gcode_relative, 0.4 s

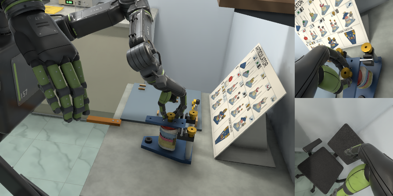R 356 -309 379, 0 0 -100, 86 -51 0, 96, tips 15 -12 123, 21 106 124, 4 106 125, -13 107 122, -28 104 102. L 508 87 130, 0 1 -100, -83 -55 0, 21, tips 15 -28 124, 23 -65 125, 6 -64 125, -10 -41 58, -21 -40 52. Base. Camera 583 -726 645, -16 85 -49, 97 22 7

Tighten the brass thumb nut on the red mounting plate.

T1 G91 G1 X0.5 Y0.1 Z-0.1
T2 G91 G1 X0.8 Y0.7 Z-1.1 A-0.1 B0.1 C-43.0 S6.1
T2 M100 (ring) -0.8 -1.0 -1.5
